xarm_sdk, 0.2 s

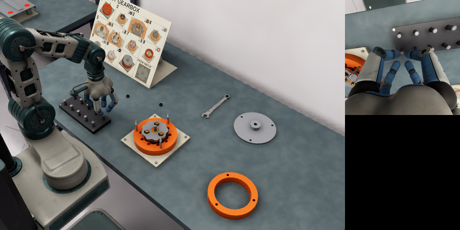R 338 148 938, 0 0 -100, 79 61 0, 24, tips 0 -21 158, 21 0 157, 0 22 158, -22 0 158. Base. Camera -242 -740 1966, 52 46 -72, 67 -74 0
arm.set_servo_cartesian([337.6, 148.5, 938.0, 179.9, 0.1, 127.4])
arm.set_gripper_position(127)
arm.move_thumb(0.0, -21.4, 157.6)
arm.move_index(21.3, 0.0, 157.4)
arm.move_middle(0.0, 21.6, 157.9)
arm.move_ring(-22.0, 0.0, 157.9)
base.move(0.0, 0.0, 0.0)

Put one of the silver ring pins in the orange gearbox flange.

arm.set_servo_cartesian([334.7, 148.0, 930.4, 179.9, 0.1, 127.4])
arm.set_gripper_position(130)
arm.move_thumb(0.0, -21.5, 157.6)
arm.move_index(20.9, 0.0, 157.4)
arm.move_middle(0.0, 22.2, 157.9)
arm.move_ring(-22.1, 0.0, 157.8)
base.move(0.2, 0.0, 0.0)
